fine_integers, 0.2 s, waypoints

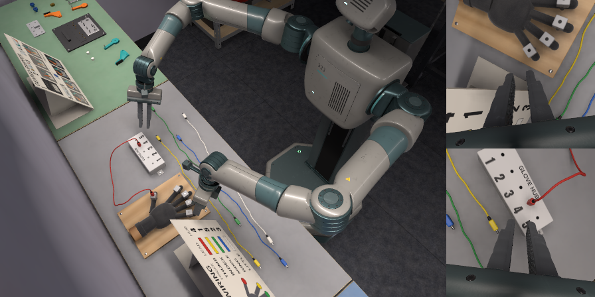R 680 -459 914, 35 15 -92, 77 -61 19, 19. L 714 -4 929, 30 -7 -95, -80 -56 -21, 19. Camera 867 437 2032, -28 -45 -85, -80 59 -5
68015,-45937,91437,27293,13777,6095,1896,71380,-437,92915,-26602,14363,-4655,1896

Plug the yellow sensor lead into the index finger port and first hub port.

66990,-45608,92238,26093,15009,3611,1896,70217,3523,93039,-25486,15391,-2563,1896
